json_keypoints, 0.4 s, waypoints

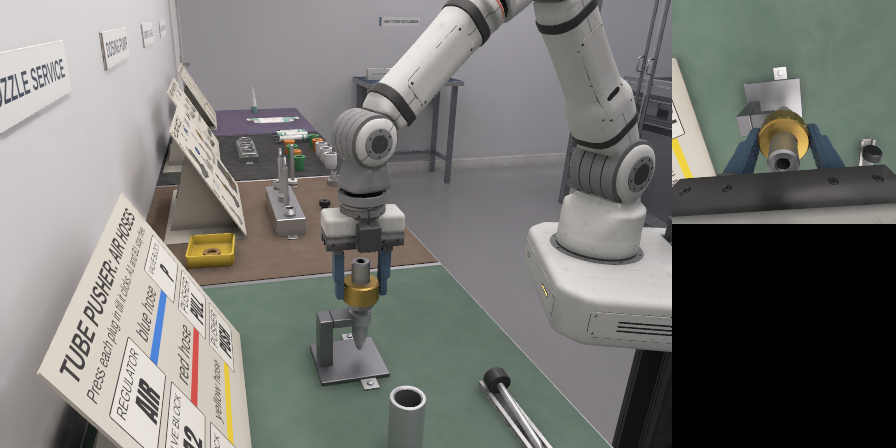R 488 317 130, 0 -1 -100, -94 -34 0, 54. Base. Camera 425 1010 508, 13 -92 -37, -99 -14 0
{"arm": {"points": [487.8, 317.1, 249.9, 522.4, 329.0, 129.8, 453.2, 304.0, 130.0]}, "base": [0.0, 0.0, 0.000]}

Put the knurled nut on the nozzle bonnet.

{"arm": {"points": [487.1, 315.4, 250.5, 515.0, 299.7, 130.6, 460.0, 331.8, 130.5]}, "base": [-0.4, 0.0, 0.000]}
